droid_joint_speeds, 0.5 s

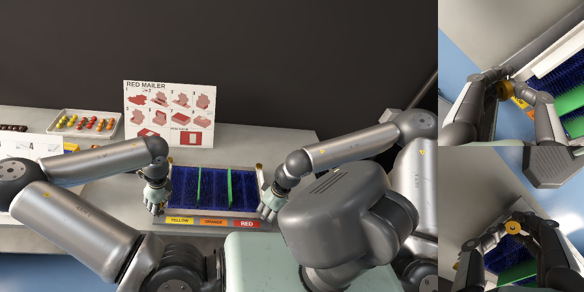R joints 124 17 -117 129 -60 11 59, 394 -63 45, 9 -1 -100, -75 65 -8, 23, tips 0 -18 145, 23 11 144, 0 23 147, -23 11 144. L joints 137 66 -136 134 -75 8 -69, 400 330 47, 8 0 -100, 75 -66 6, 0, tips 0 1 138, 23 -5 143, 0 -14 145, -23 -13 144. Torso joints 670. Base. Camera -83 214 806, 73 -9 -68, -2 -99 11

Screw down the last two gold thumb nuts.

[-0.12, 0.04, 0.12, 0.00, -0.15, -0.04, 2.12, 0.94, 0.000, 0.005, -0.002, 0.000, 0.000, 0.000, 0.000, 0.000, 0.000, 0.000, 0.000, 0.000, 0.03, 0.00, -0.04, 0.01, 0.02, -0.01, -2.09, 0.96, 0.000, 0.014, 0.008, 0.000, -0.007, 0.004, 0.000, -0.008, 0.004, 0.000, -0.005, 0.002, 0.001, 0.000, 0.000, 0.000]
